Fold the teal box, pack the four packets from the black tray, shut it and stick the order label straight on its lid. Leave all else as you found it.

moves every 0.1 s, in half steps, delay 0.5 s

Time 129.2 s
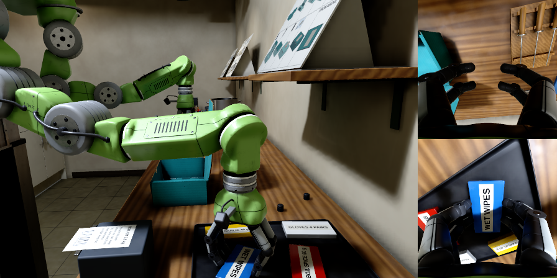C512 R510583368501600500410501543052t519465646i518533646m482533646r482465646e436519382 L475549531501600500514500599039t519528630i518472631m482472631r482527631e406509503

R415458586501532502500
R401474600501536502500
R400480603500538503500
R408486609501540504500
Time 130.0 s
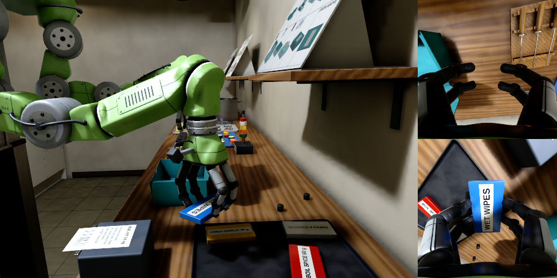C512 R490560391503600499425503567052t519465646i518533646m482533646r482465646e415517392 L475549531501600500514500599039t519528630i518472631m482472631r482527631e406509503

R473492642502542503500
R484496643502542503500
R493500641503540500500
R498502642503538500500
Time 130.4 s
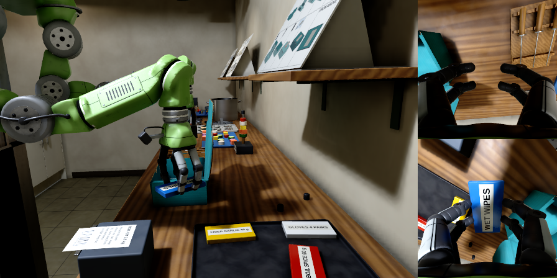C512 R478558413502600499445502584052t519465646i518533646m482533646r482465646e405516397 L475549531501600500514500599039t519528630i518472631m482472631r482527631e406509503

R500500638503538500500
R499496598502526499500
R498496545502512499500
hold
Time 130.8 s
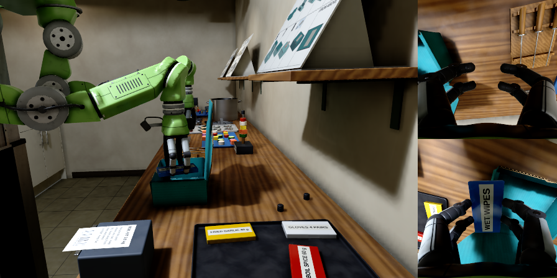C512 R475558442500600499473501596052t519465646i518533646m482533646r482465646e406511405 L475549531501600500514500599039t519528630i518472631m482472631r482527631e406509503

hold
hold
R499498498502500499500
R500510503
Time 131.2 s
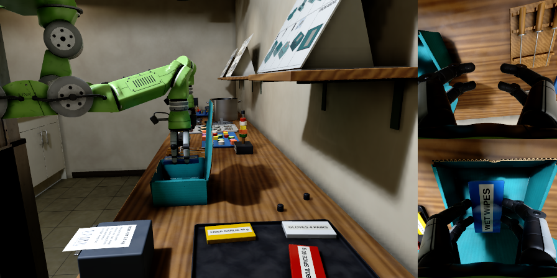C512 R476558466500600498494502600052t519465646i518533646m482533646r482465646e413506418 L475549531501600500514500599039t519528630i518472631m482472631r482527631e406509503

R501548507
R502580512
R502590512
R499582508
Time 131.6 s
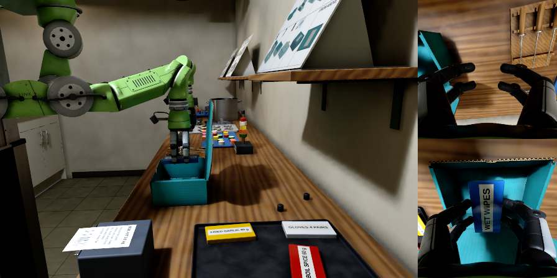C512 R476558466500600499494501600052t519465646i518533646m482533646r482465646e413506418 L475549531501600500514500599039t519528630i518472631m482472631r482527631e406509503

R495568504e498536501 Le503498500
R494550499t500509499i500487498m500487498r500514498
R496524498t500502500i500497500m500497500r500503500
Rt500499500i500501500m500501500r500499500
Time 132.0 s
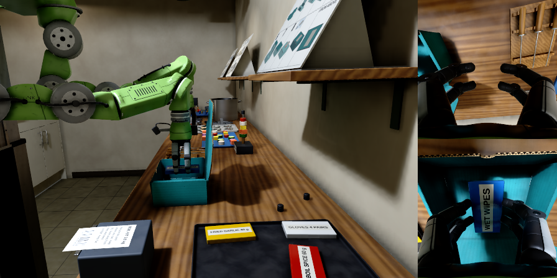C512 R476569468500600499495501600052t519465646i518533646m482533646r482465646e414510419 L475549531501600500514500599039t519528630i518472631m482472631r482527631e406509503

Rt500499500i500501500m500501500r500499500
Rt500498500i500501500m500501500r500499500
Rt500498500i500502500m500502500r500498500
Rt500493500i500508500m500508500r500493500
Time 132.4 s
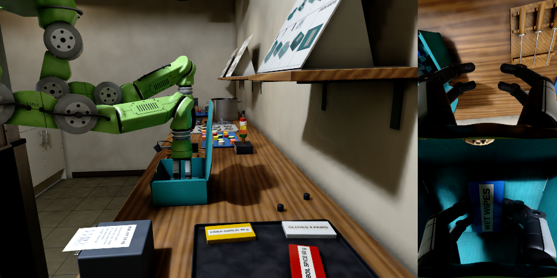C512 R476582469500600499494501600052t519465646i518534646m482534646r482465646e414516420 L475549531501600500514500599039t519528630i518472631m482472631r482527631e406509503

Ri500508500m500508500r500493500
R498500497
hold
hold
